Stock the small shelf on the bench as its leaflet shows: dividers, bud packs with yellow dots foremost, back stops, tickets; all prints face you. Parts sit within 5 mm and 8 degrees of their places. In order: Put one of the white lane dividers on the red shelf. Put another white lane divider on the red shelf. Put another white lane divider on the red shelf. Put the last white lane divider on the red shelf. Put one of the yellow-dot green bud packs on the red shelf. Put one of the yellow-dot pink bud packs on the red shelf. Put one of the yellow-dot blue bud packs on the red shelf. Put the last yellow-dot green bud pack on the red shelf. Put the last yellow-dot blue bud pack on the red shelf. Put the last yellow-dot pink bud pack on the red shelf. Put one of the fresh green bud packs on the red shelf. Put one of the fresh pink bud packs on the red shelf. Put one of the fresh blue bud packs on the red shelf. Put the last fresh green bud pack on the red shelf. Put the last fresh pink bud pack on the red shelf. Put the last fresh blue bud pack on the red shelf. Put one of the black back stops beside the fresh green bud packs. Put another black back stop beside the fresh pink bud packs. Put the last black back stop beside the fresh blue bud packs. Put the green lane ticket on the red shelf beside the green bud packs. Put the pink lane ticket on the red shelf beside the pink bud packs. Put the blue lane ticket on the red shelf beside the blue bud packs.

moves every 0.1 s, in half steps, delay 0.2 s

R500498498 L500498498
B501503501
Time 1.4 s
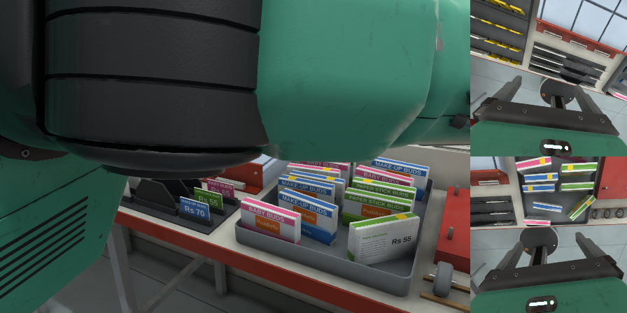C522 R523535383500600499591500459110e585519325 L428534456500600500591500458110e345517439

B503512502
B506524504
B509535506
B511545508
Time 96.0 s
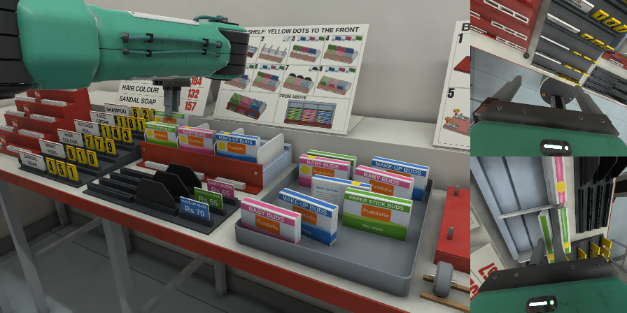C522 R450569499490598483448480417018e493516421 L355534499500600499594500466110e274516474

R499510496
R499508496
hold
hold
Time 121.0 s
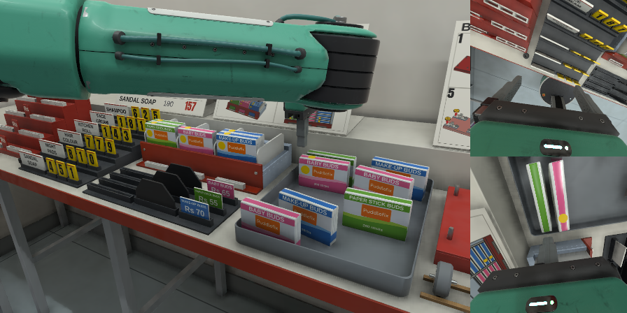C522 R538579456500600500447500415000e529516362 L356534499500600499594500466110e274516475

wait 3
R500488498
R500480498
hold
R498496498
R498506498
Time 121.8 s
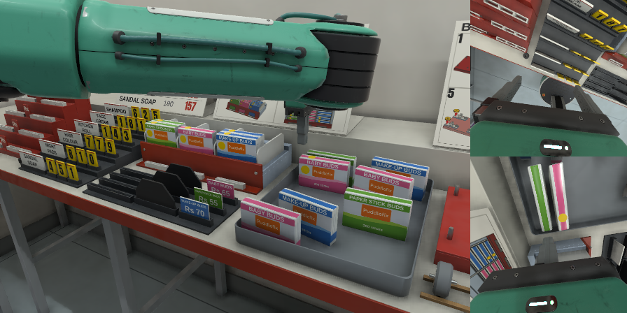C522 R538577456500600500447500415000e530515362 L356534499500600500594500466110e274516475

R498512498
hold
hold
hold
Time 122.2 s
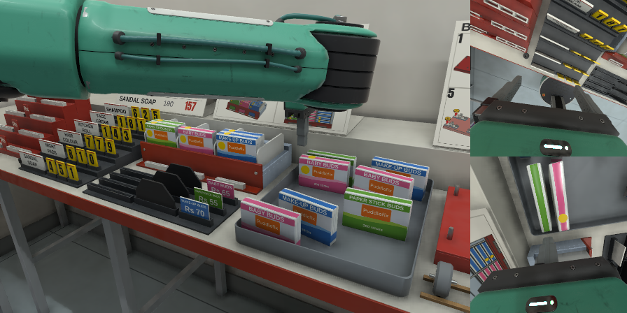C522 R538579456500600500447500415000e529516362 L356534499500600499594500466110e274516475

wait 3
R498490498
R498482498
hold
R498498498
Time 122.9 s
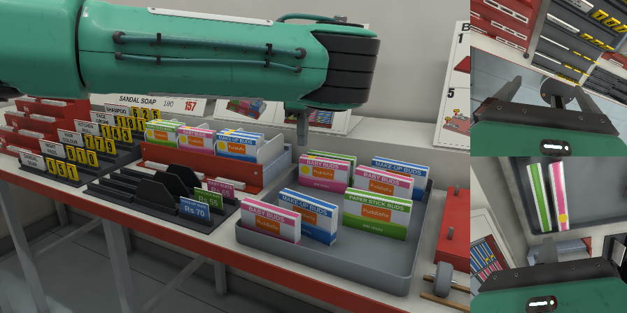C522 R538578456500600500447500415000e530515362 L356534499500600499594500466110e274516475

R498508498
R498512498
R500508498
hold
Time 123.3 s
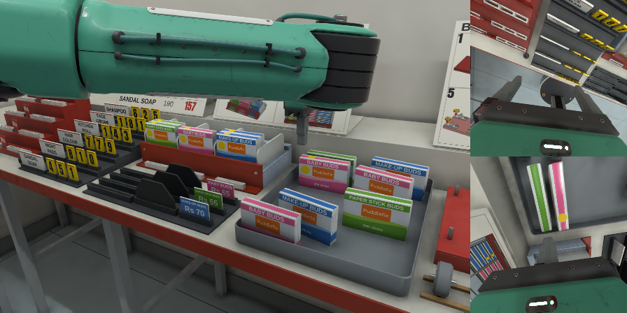C522 R538579456500600500447500415000e530516362 L356534499500600499594500466110e274516475

hold
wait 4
R498488498
R498480498
hold
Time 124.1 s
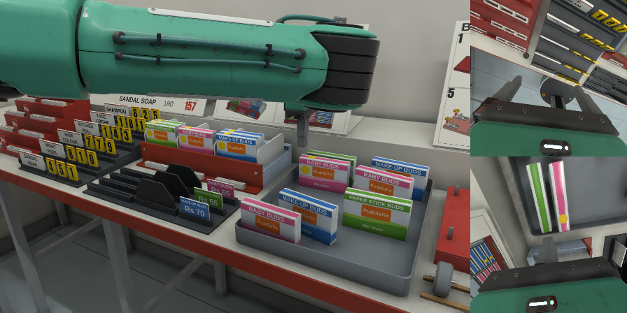C522 R538579456500600500447500415000e530516362 L356534499500600499594500466110e274516475

R498496498
R498506498
R498512500
R498508498
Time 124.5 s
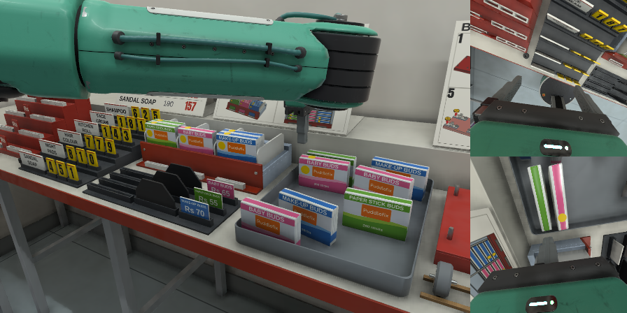C522 R538577456500600500447500415000e530516362 L356534499500600500594500466110e274516475

hold
hold
hold
hold
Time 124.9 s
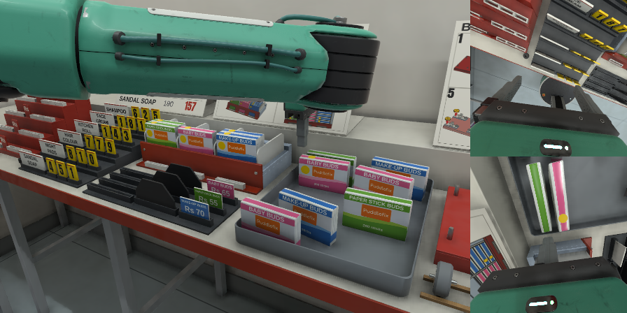C522 R538579456500600500447500415000e529516362 L356534499500600500594500466110e274516475

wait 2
R498488498
R498482498
hold
R498498500
R498506500
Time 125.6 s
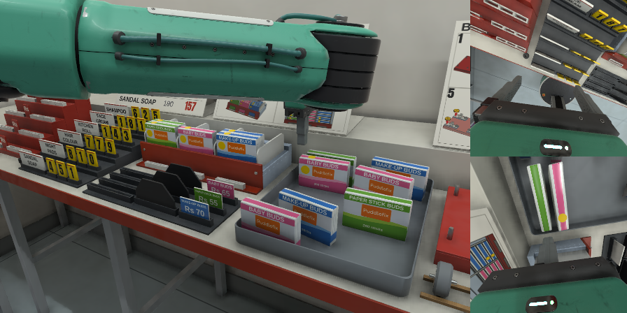C522 R538577456500600500447500415000e530515362 L356534499500600499594500466110e274516475

R498510498
R498508498
hold
hold
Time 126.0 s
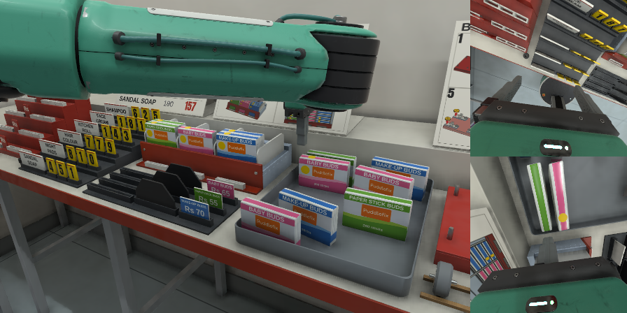C522 R538579456500600500447500415000e529516362 L356534499500600499594500466110e274516475

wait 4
R499488496
R499480496
hold
R498498498
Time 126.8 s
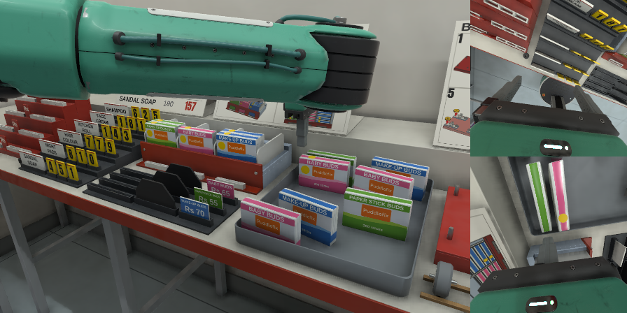C522 R538578456500600500447500415000e530516362 L356534499500600499594500466110e274516475

R500508498
R500512500
hold
R498500498
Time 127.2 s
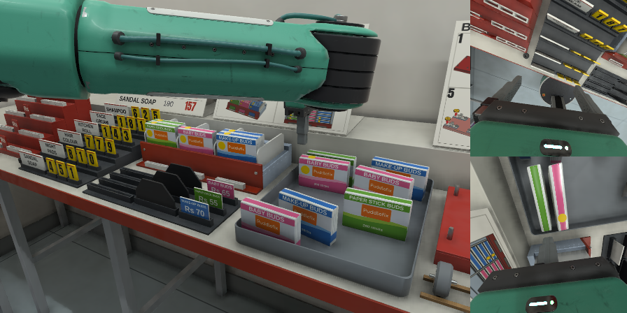C522 R538578456500600500447500415000e529516362 L356534499500600499594500466110e274516475

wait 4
R498498498
hold
hold
R498504498
R498514498498502498500
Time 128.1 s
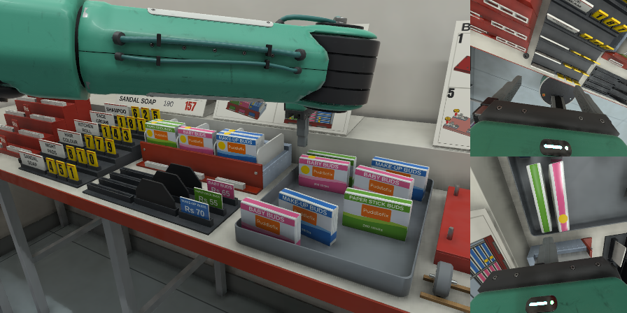C522 R538579456500600500447500415000e529516362 L356534499500600499594500466110e274516475

R498526498
R498534498500500500500
R498532498
R500526498
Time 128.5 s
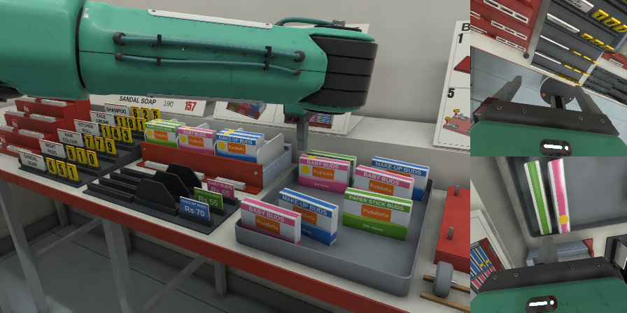C522 R538583456500600499446499416000e529518363 L356534499500600499594500466110e274516475

R509514492
R518504486
R523496483
R523496483
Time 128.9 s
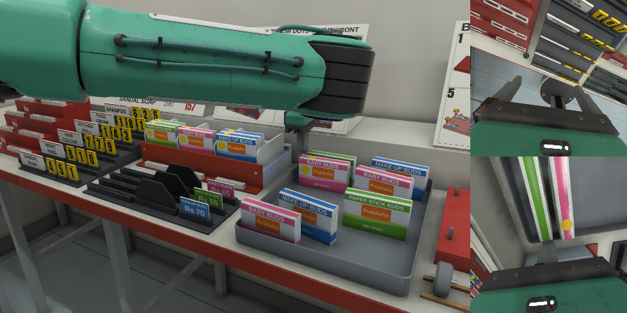C522 R539589455500600499446500416000e529519362 L356534499500600499594500466110e274516475

R521496484
R519498484
R512498489
R503496495
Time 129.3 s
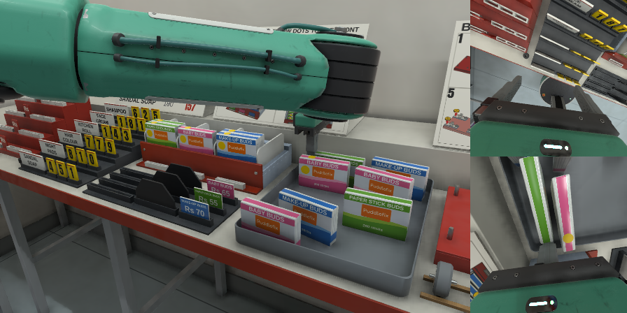C522 R544588452500600500447500416000e529519360 L356534499500600500594500466110e274516475

R496490499
R494480501
R494466501
R494458499
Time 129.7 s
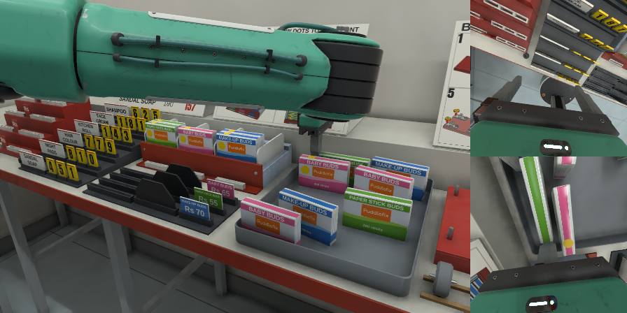C522 R545587451500600499446500416000e530518359 L356534499500600499594500466110e274516475

R490462492
R484472481500498500500
R478486470
R475496464500498500500
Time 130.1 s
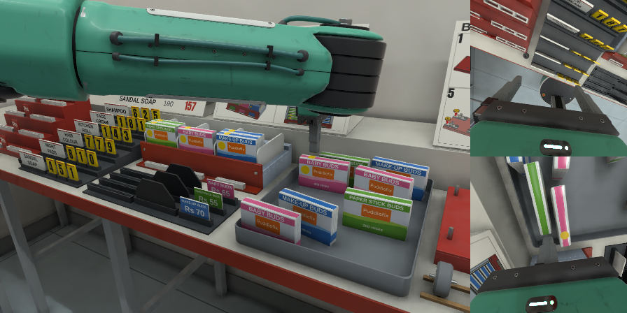C522 R544580450500600499447500416000e530516357 L356534499500600499594500466110e274516475

R478500472500498500500
R487500484
R493498493
hold
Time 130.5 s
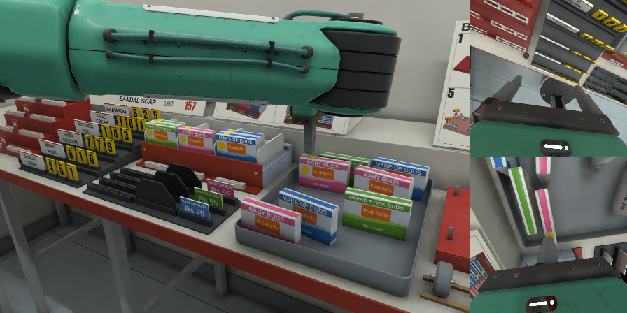C522 R540580444500600500448500415000e531515351 L356533498500600500594500466110e274516475

hold
hold
R498498498500500500538
hold
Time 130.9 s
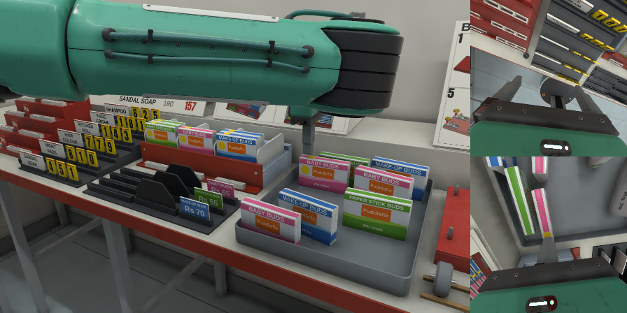C522 R539580444500600500448500415000e531515351 L356534499500600499594500466110e274516475

hold
hold
hold
hold
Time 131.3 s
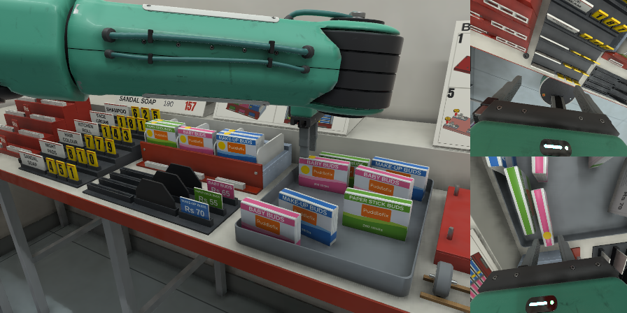C522 R539580444500600499448500415038e531515351 L356534499500600500594500466110e274516475

R498500500502498500500
R500504500
R500514500
R498522498
R498522498
R498518498
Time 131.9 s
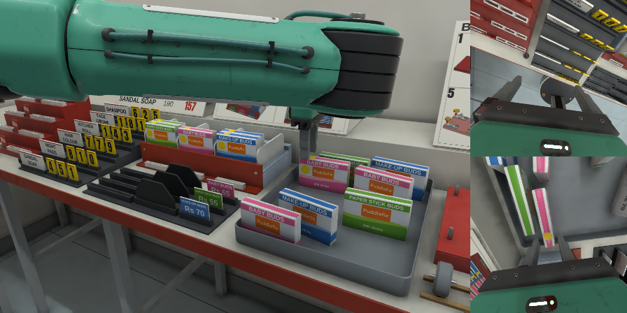C522 R540582444500600500449500414038e531516351 L356534499500600500594500466110e274516475

R498510498
hold
hold
hold
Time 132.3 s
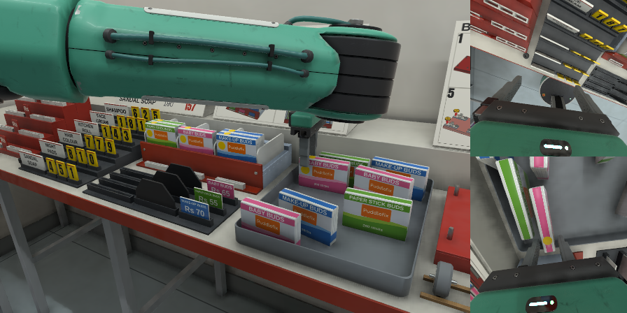C522 R540586444500600500449500414038e531517351 L356534499500600500594500466110e274516475

R498496498500500500477
hold
hold
hold
R500490498
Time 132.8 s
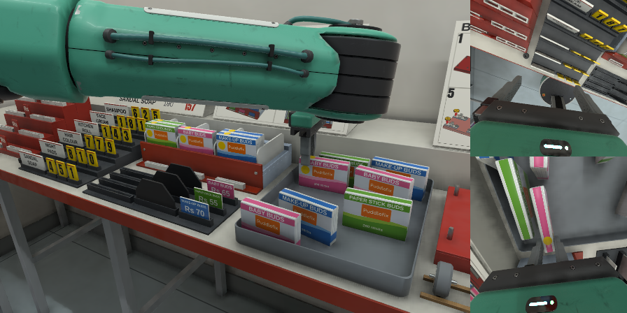C522 R539586444500600500449500414018e531517351 L356534499500600500594500466110e274516475

R500476498
R498450498500500500496
R496422499
R489404504e503468506
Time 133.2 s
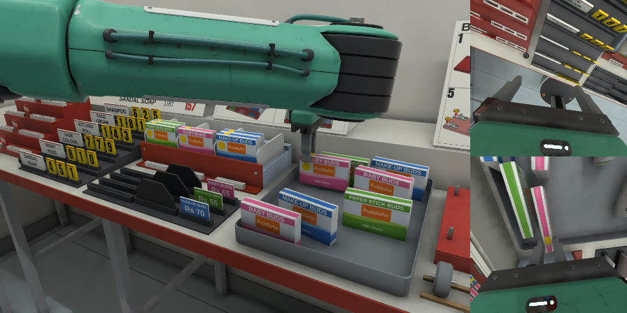C522 R540581444500600500449500414018e531515351 L356534499500600499594500466110e274516475

R476398511498500500500e502468520
R456404525496500503500e498480541
R430416540494500503500
R414436551493500504500
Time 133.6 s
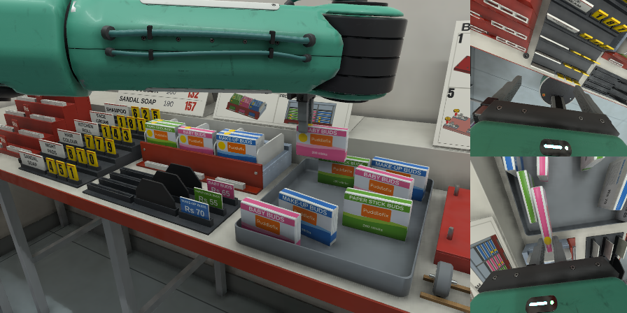C522 R535561447499600499449499414018e532509353 L356533498500600500594500466110e274516475

R407466555493500504500
R405488555493500504500
R405496555494500503500
R405496557495502505500
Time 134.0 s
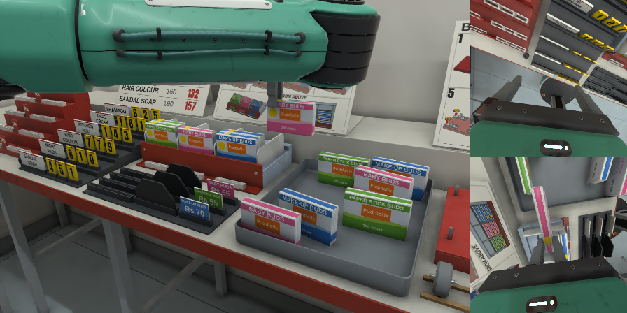C522 R516553459497600494449493415018e529509369 L356534499500600499594500466110e274516475

R407498557495502505500
R405498557493500504500
R405498555493500504500
R405498555494500503500
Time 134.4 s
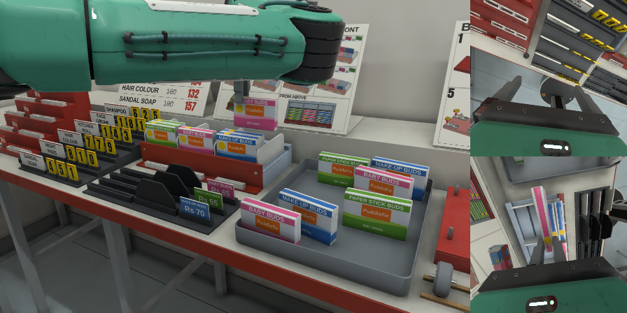C522 R497552471494599489448488415018e522511386 L356534499500600500594500466110e274516475

R409498555495500505500e452484579
R414498551495502505500e451470575
R427496543496502503500e453484564
R445498531498500502500e461496550
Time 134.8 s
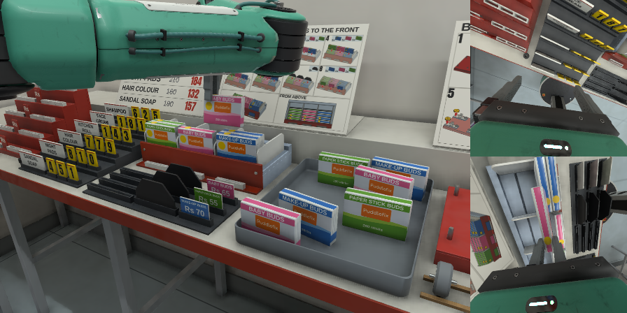C522 R477553483491598484448482417018e512508403 L355534499500600499594500466110e274516475

R465498519498500502500e470502536
R482504510
R492522502
R500532498
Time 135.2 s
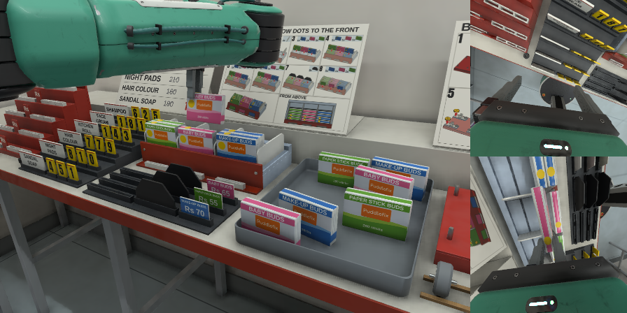C522 R469553488490598483448480417018e507508410 L355534499500600499594500466110e274516475

R501530496
R502518498
hold
hold
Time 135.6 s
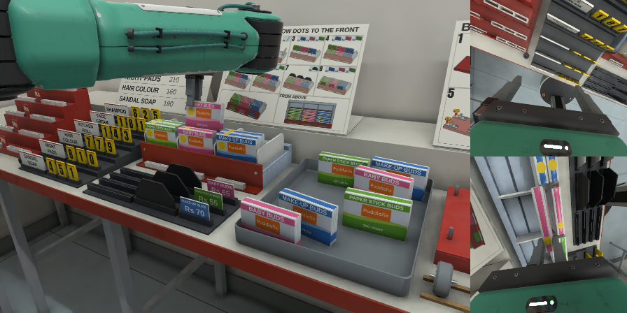C522 R469559488489598483448480417018e507510409 L355534499500600499594500466110e274516475

R499498496
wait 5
R499500496500500498500
R499504494
R499512494
